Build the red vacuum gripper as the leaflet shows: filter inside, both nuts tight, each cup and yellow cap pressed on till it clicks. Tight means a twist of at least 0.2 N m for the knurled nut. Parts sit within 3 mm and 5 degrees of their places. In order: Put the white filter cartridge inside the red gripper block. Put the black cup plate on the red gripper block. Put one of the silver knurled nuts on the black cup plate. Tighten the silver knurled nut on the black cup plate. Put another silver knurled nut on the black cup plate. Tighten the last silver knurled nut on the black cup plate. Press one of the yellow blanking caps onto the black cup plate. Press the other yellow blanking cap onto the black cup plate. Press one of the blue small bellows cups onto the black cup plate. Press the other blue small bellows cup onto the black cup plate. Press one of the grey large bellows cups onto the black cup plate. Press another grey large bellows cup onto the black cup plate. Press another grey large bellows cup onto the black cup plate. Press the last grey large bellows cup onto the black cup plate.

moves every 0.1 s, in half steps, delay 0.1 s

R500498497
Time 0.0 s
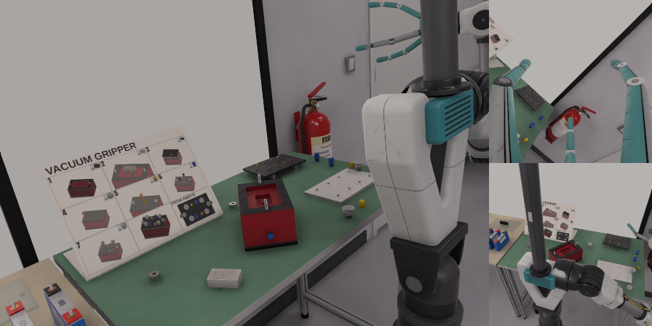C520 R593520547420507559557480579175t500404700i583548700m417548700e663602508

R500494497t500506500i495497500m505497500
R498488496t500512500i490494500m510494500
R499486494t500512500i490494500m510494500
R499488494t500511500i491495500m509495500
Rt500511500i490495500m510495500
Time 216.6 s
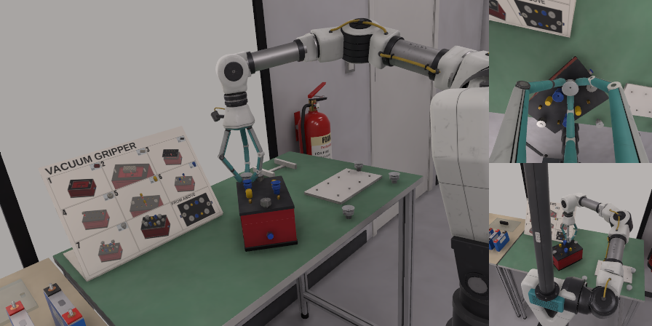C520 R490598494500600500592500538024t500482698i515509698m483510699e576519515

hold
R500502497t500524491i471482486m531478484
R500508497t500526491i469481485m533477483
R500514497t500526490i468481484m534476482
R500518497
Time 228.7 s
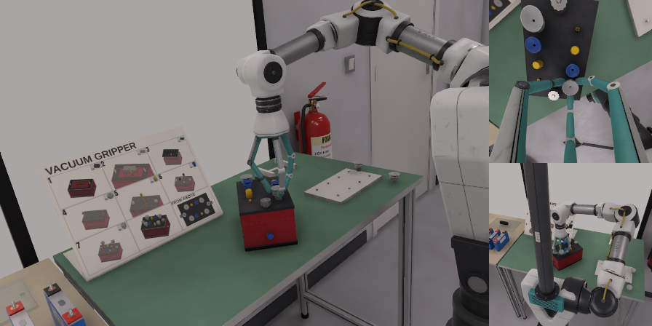C520 R509599468500600500594500466025t500481698i516509699m483509699e583508515

R500476497t500499500i501500500m499500500
R503466497t500499499i501500499m499500499
R513460503500500503500t500499500i500500499m499500499
R527458514502500507500t500498500i500501499m499501499
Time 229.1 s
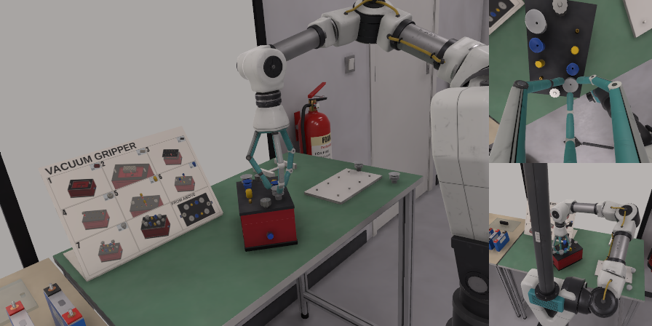C520 R510594468499600500594501466029t500479698i518510699m481510699e584506515

R549470529505500519500t500491501i508505500m493505500
R568486539508500532500t500485501i513508500m489507500
R583500546511500540500t500485501i513508500m488508501e637476553
R591510550513500538500
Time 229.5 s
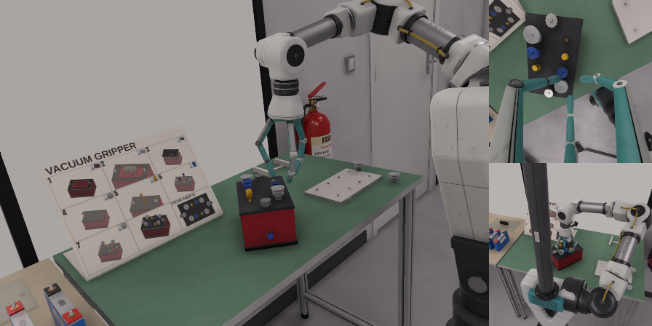C520 R518591474484599504593516467058t500464699i530517699m470517699e601502522

R597516555512500527500t500497500i504502500
R602522561510500513500
R605524567510502503500e623518535
R609524569510502498500e621524528
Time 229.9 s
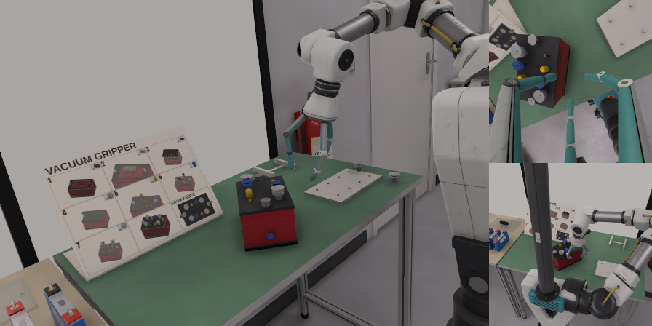C520 R532594484472596510590529468065t500461699i534519699m466520700e618501527

R610524571509502495500e625530523
R610524570511502493500e626534519
R610524570509502492500e628542513
R609524569509502492500
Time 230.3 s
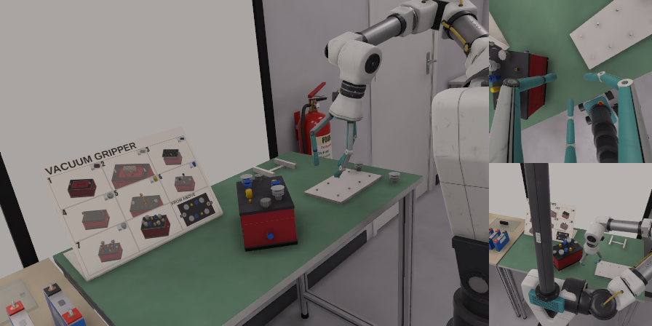C520 R553599497475595516590529469065t500461699i534519699m466520700e644507531

R607524571510502490500
R607524571510502490500
R607524571509502489500e632568486
R607524571506502487500e630574479
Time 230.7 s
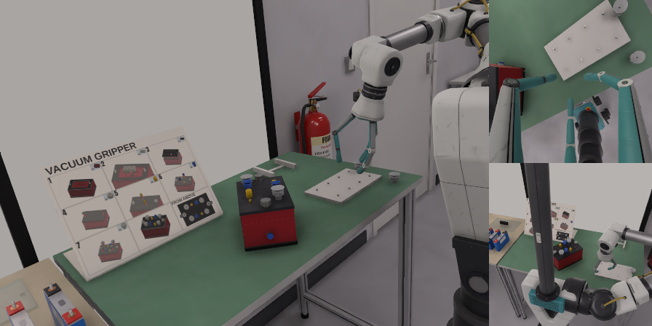C520 R569602508479596520591527469065t500461699i534519699m466520700e660514531

R607524571506502487500e625588472
R606524570507502485500e618596469
R601526566507502485500e606596464
R594526562506502487500
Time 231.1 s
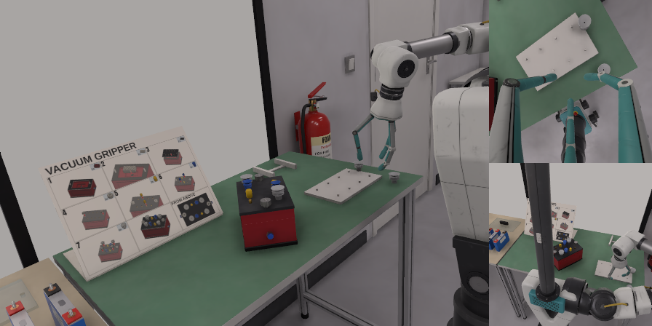C520 R590607522486596523593521469065t500461699i534519699m466520700e685532526

R581528555502502488500
R569530545
R552532534499502494500
R537532522
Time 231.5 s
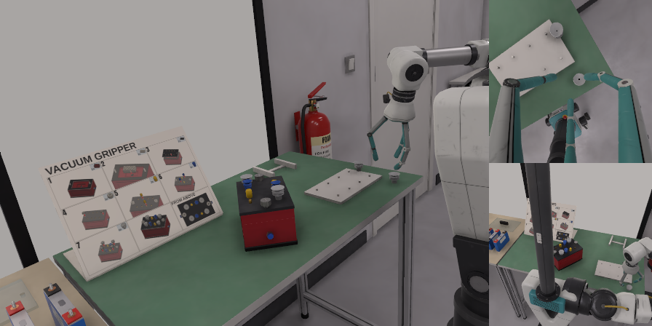C520 R603613530491597523593516468065t500461699i534519699m466520700e697544519

R521522512
R509512505501500498500
hold
hold
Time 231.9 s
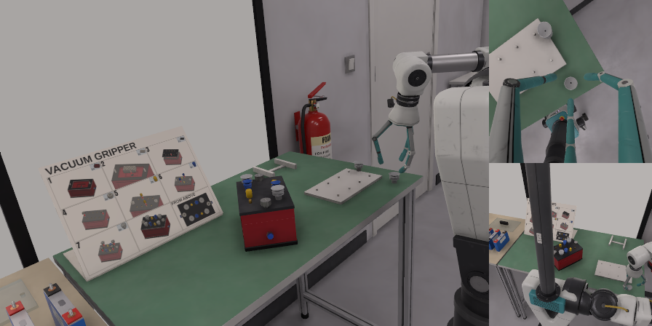C520 R605616532492597523594515468065t500461699i534519699m466520700e699546517

hold
R497508497490500497500t500502500i498499500m503498500
R496522502479500491500t500508500i493496500m505497500
R495532506470500489500t500510500i491495500
R495536506469500488500t500505500i496498500m505497500
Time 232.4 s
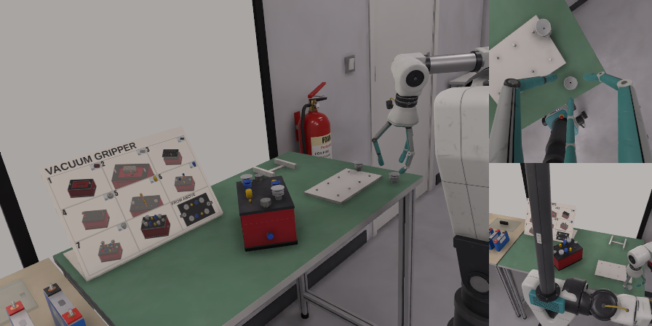C520 R605618532495598517594510467056t500466699i530517699m470518700e697544519

R496534505473500492500i499499500m503498499
R497530500479500494500t500507499i491495498m511494498
R498524499t500502500i498499500m502499500
R500516497t500507499i491495498m509495498
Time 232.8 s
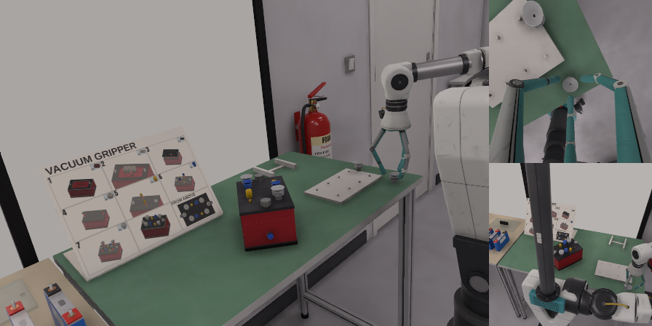C520 R605624532500600501594501467039t500474699i522513698m478513699e693543522

R500508497t500497501i503502501m496502501
hold
hold
hold
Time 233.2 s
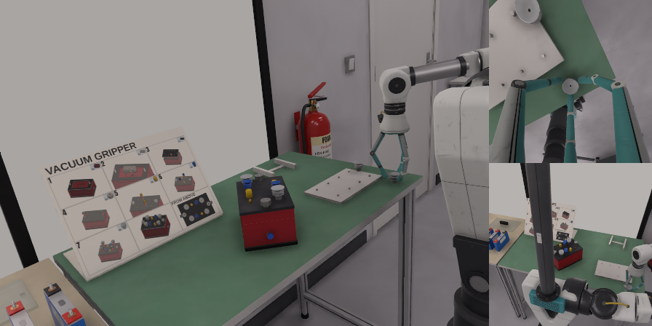C520 R605626532500600500594500466043t500472700i524514699m476514699e693543522

hold
Rt500503500i498499500m503498500
Rt500506500i496498500m504497500
Ri496498500m504497500
Rt500506500i496498500m505498500
Rt500506500i496498500m505498500
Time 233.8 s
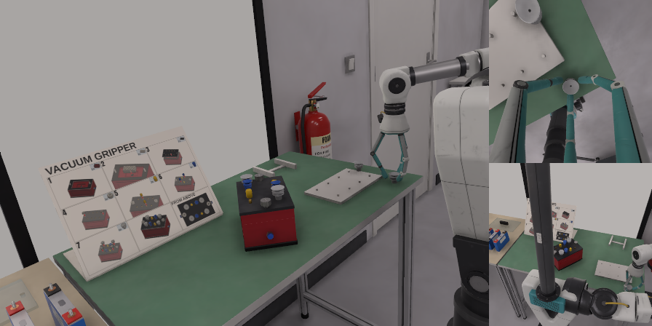C520 R605626532500600500594500466034t500477700i521512699m479512700e693543522

Rt500506500i496498500m505498500
Rt500501500i500499500m501499500
Rt500505498i494496498m506496498
Rt500509497i489493496m511493496
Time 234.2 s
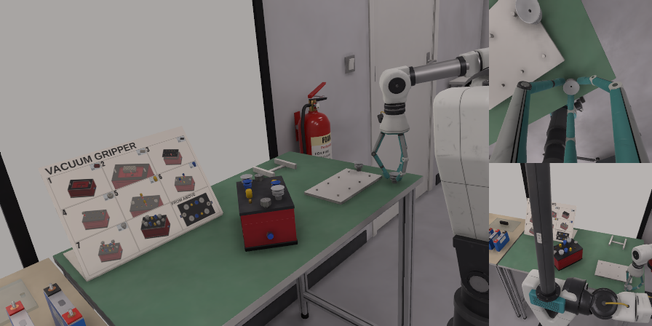C520 R605626532500600500594500466029t500481700i519511700m482511700e693543522

Rt500512496i485492495m514491495
R500494497
R500482497t500510497
R498466496503500500500
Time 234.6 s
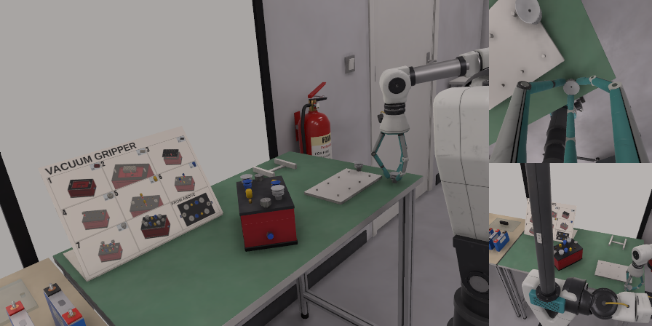C520 R605626532500600500594500466025t500483699i517510699m483510699e693543522

R490446490510500503500i488493496
R481432479521500509500
R465428467530500514500
R449432454536500519500
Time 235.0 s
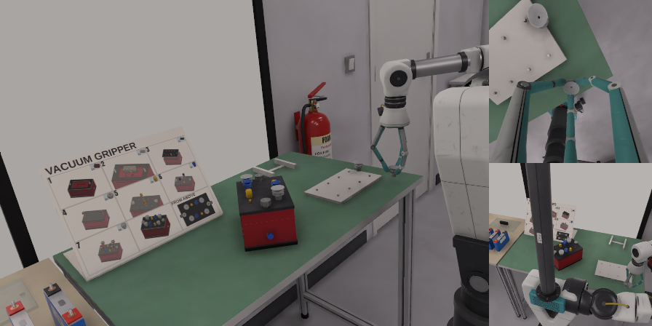C520 R603617531497600507594505467024t500483699i516510699m484510699e693542522

R427442444531500519500
R409448437522500520500
R396456432510498516500
R387460427500498513500
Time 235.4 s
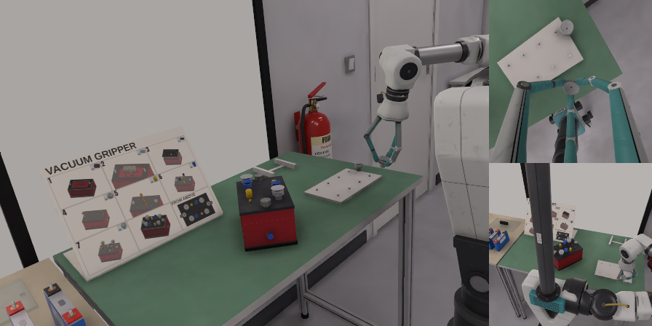C520 R590608524487596524593521469024t500483699i516510699m484510699e683533527

R382464426494498511500e382432538
R382464426491498511500e382436528
R382466426490498510500e384438520
R384464425490498510500
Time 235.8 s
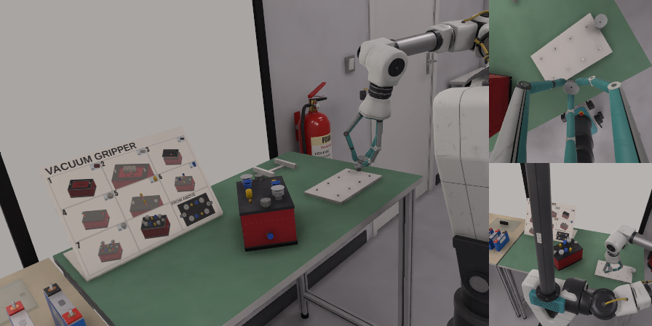C520 R573603514482596523592525469023t500483699i516510699m484510699e666523532

R382466426491498508500
R381466428491498508500
R382466426491498508500e383466493
R382464426491498508500m512491495e383470486
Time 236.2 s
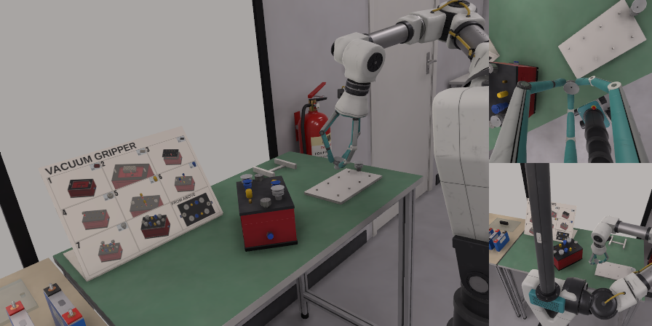C520 R550596501477596517591528469023t500483699i516510699m484510699e639512534

R382464426492498507500e385470480
R381466425492498507500e386476475
R381466425492498507500e390480471
R381466425492498507500e394482466
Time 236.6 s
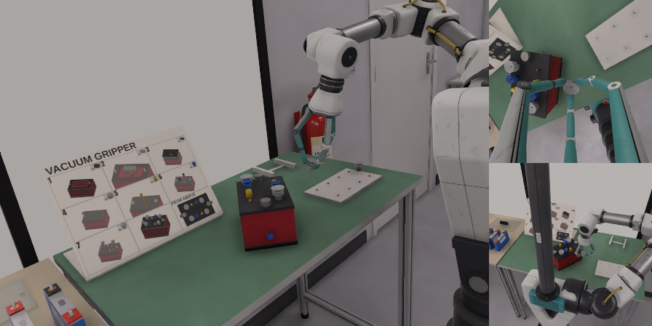C520 R533592491474596513590529468023t500483699i516510699m484510699e623508531

R382466426492498507500e395490462
R381466428493498502500e391494456
R385472433492500488500
R386480437490500474500
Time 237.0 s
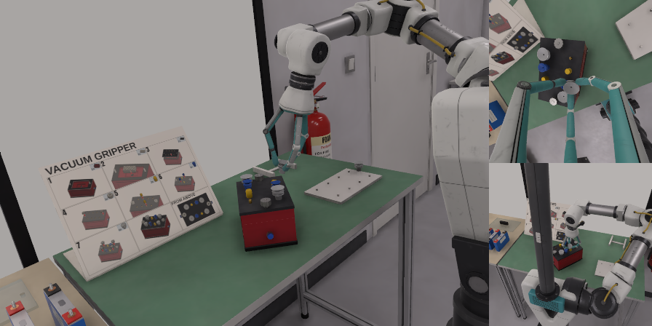C520 R510586478472596508590529468023t500483699i516510699m484509699e598505522

R395500442489500463500
R407518446490500458500
R433538459494500467500
R459548472495500478500
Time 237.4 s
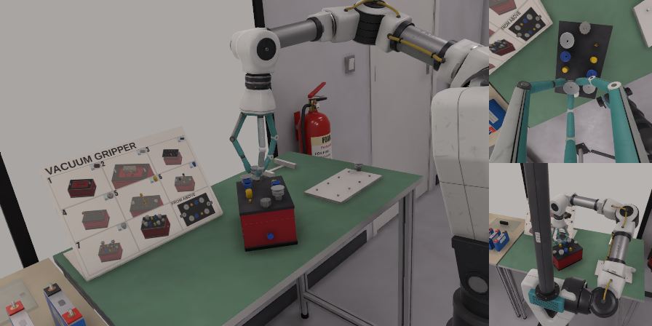C520 R494587469493600502594507466023t500483699i516510699m484509699e575511510

R481548485
R494540495500500497500
hold
R500512497i490493496m511491495
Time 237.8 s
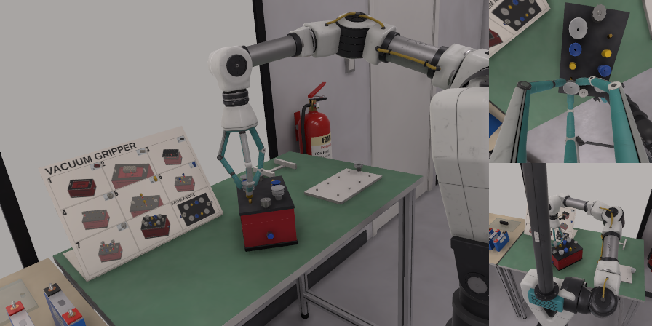C520 R491594467500600500594500466023t500483699i516510699m484509699e570515508

hold
hold
R500498497
hold
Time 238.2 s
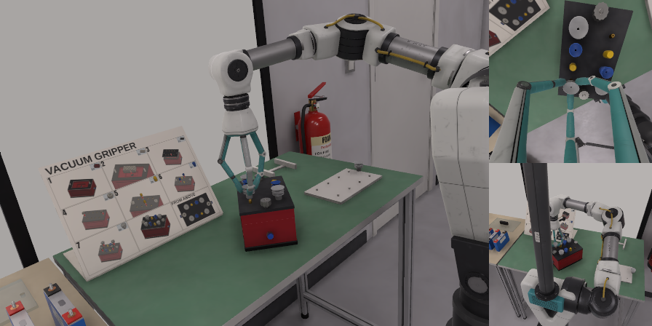C520 R491595467500600500594500466023t500483699i516509699m484509698e570516508

R501498498
R501500498
R501502498
R501504498
R500506497
R500508497
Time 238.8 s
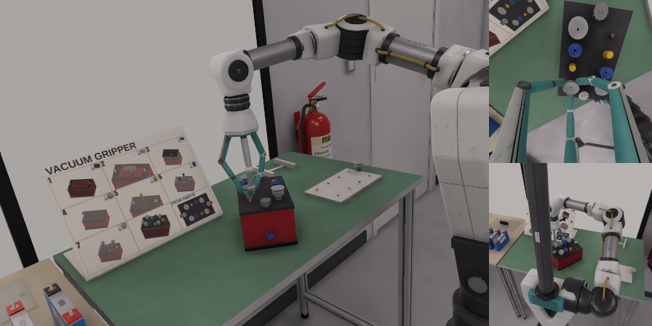C520 R491596467500600500594500466023t500483699i516509699m484509698e570516508

R500510497
R500510497
R500508497
hold
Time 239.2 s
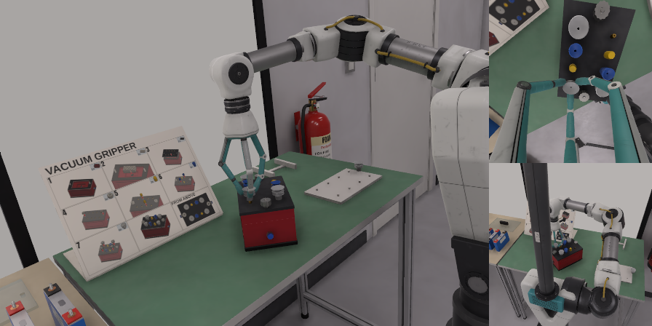C520 R491597467500600500594500466023t500483699i516509698m484509698e570516508

hold
hold
hold
hold
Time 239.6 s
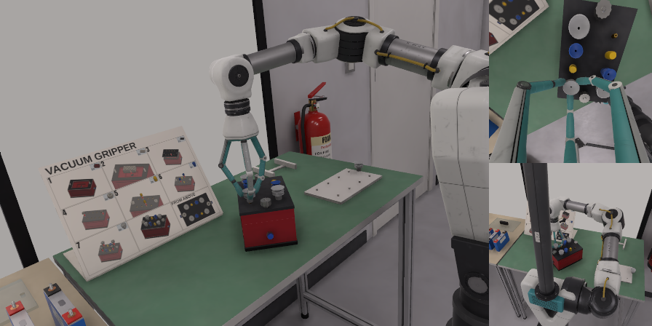C520 R491598467500600500594500466025t500482699i517510699m483509698e570517508

R501502496t500516494i480488492m520488492
R501508496t500522492i473484488m527484489
R501512496i472483488
R500512497m528484488
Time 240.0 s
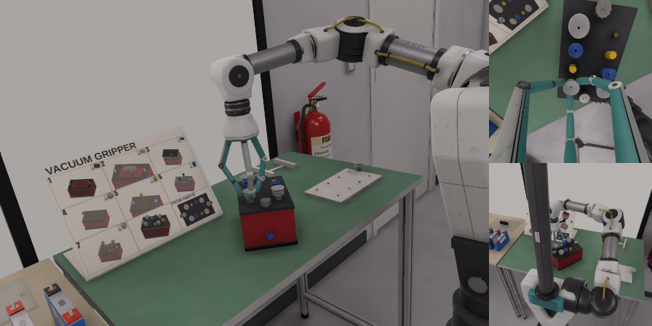C520 R491599467500600500594500466024t500483699i517510698m483509698e570517508

R501512498
R501512498
R501506498
R501498498
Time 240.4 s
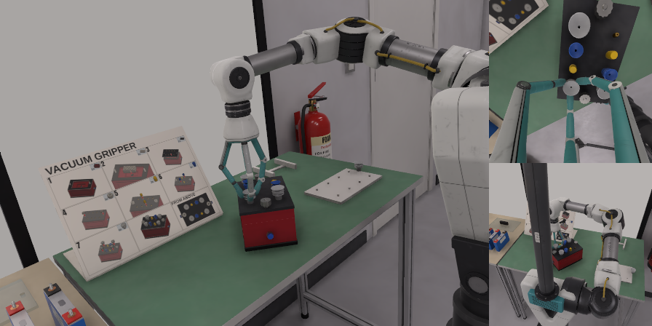C520 R491599467500600500594500466024t500483699i517509698m483509698e570518508

R501492498
R501488498
hold
R503488497
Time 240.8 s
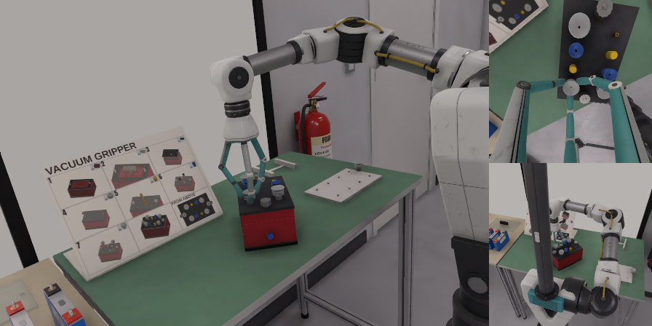C520 R491599467500600500594500466024t500483699i517510698m483509698e570517508

hold
hold
R503488497t500511496i485492495m515492495
R501484498t500501500i499500500m500500501
R501474498t500499500i501500500m499500500
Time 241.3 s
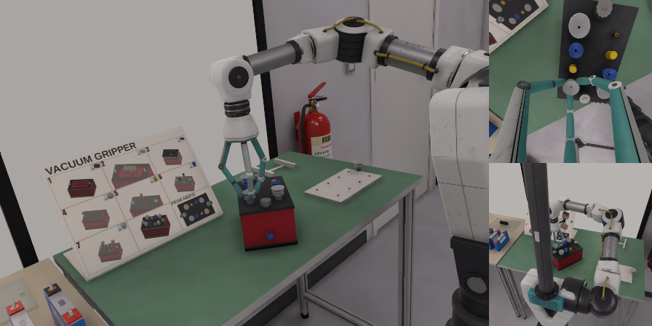C520 R491599467500600500594500466026t500482699i517510699m483509699e570517508

R503464497t500499500i501500500m499500500
R504450498500500503500t500499499i501500499m500501498
R507438503501500508500t500499499i501501499m500501499
R522434515504500521500t500491500i507505500m493505500e556454527
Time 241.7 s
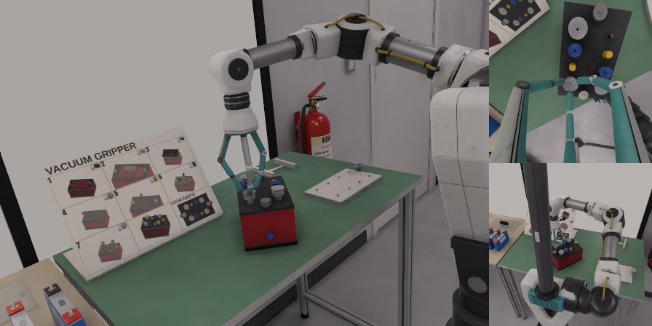C520 R491593467499600500594501466030t500480699i519511699m481510699e572514508

R537438527507500533500t500485501i512507501m488507501
R553454540510500542500t500484501i513508501m488508501
R565474550510502542500m492505500
R577496564511502532500i504502500
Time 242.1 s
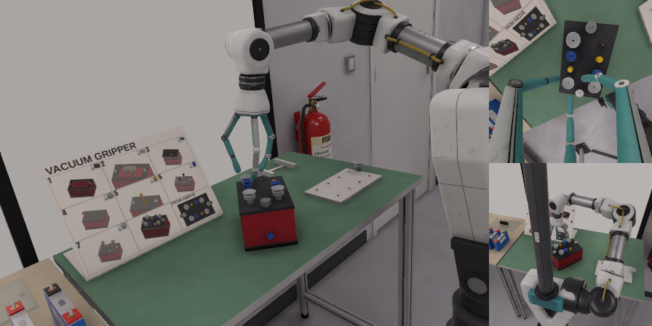C520 R496583472481598505592520466061t500463699i532519699m468518700e589505517

R585512576508502519500
R589524587508504506500
R591530588506504499500e604518550
R589532590507504495500
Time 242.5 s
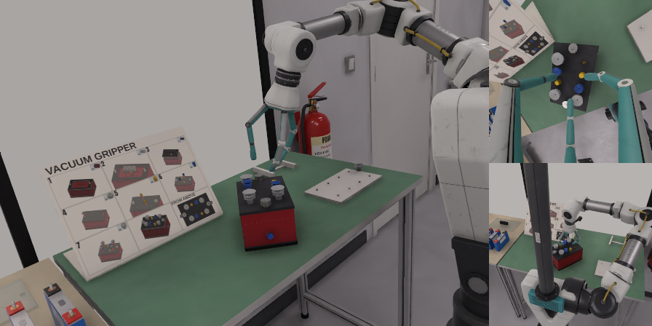C520 R510585486470595510589532466066t500461700i534520699m466519699e608507527

R592532590508504493500
R592532590508506493500
R591534591508506493500
R591534591506506492500e604530524
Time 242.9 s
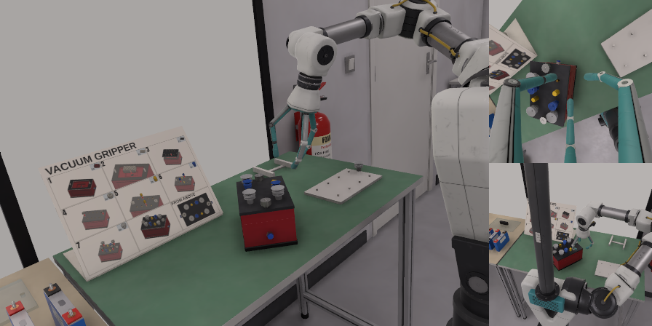C520 R523590499472595514588531465066t500461700i534520699m466519699e621509532

R591534591506504492500
R591532591508504493500
R592532590508504493500
R592532590508506493500
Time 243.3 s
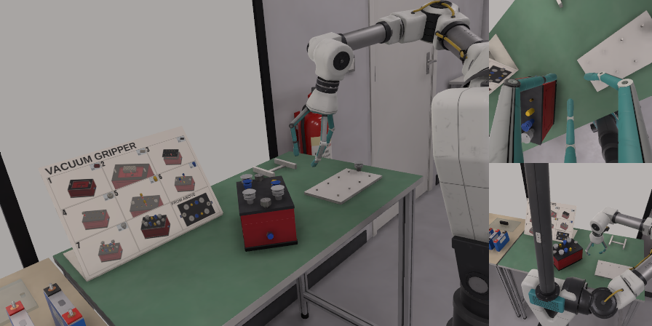C520 R541597517476595518589529464066t500461700i534520699m466519699e643516535

R592534590506506492500e598540499
R591532591506506492500e597538494
R591532591506506492500e596538490
R591532591508504491500
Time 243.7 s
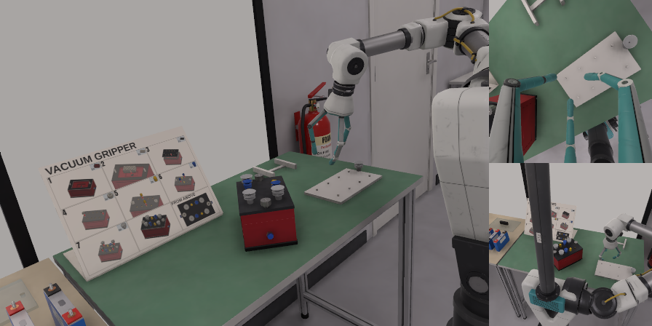C520 R557603533480596522588527462066t500461700i534520699m466519699e659523535

R589532590508504491500
R585532586506504489500
R579528581503504490500
R570524572500504490500
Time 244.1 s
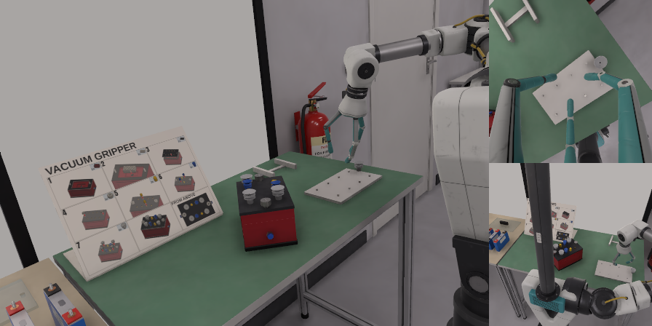C520 R572608548485596525589524461066t500461700i534520699m466519699e672530532

R562520563
R550516550
R540512540500502497500e533518488
R525508523e519510492
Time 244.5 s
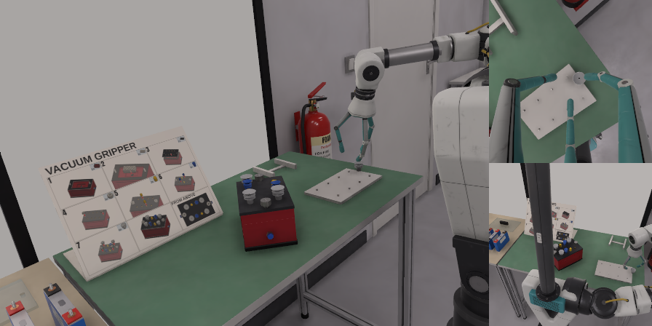C520 R582612558489596525589521460066t500461700i534520699m466519699e679534530

R512502510e512502494
hold
hold
hold
